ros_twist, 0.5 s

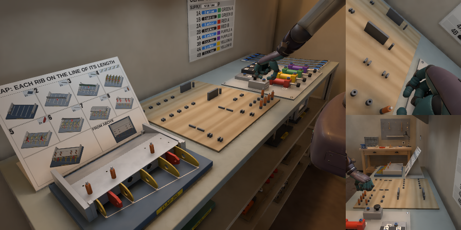R 464 -383 94, 0 -1 -100, 100 0 0, 8, tips 17 30 106, 18 64 107, 7 43 74, -10 40 66, -21 39 59. Base. Camera 76 590 444, 63 -62 -46, -72 -69 -7

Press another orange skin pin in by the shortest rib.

twist: {linear: {x: 0.000, y: 0.000, z: 0.000}, angular: {x: 0.00, y: 0.00, z: 0.00}}
gripper: {position: 0.068}
thumb: {thumb_x: -0.001, thumb_y: -0.065, thumb_z: 0.037}
index: {index_x: 0.002, index_y: 0.072, index_z: 0.035}
middle: {middle_x: -0.005, middle_y: 0.078, middle_z: 0.097}
ring: {ring_x: 0.000, ring_y: 0.000, ring_z: 0.000}
little: {little_x: 0.000, little_y: 0.000, little_z: 0.000}
cmd_vel: {linear: {x: 0.000, y: 0.000}, angular: {z: 0.000}}
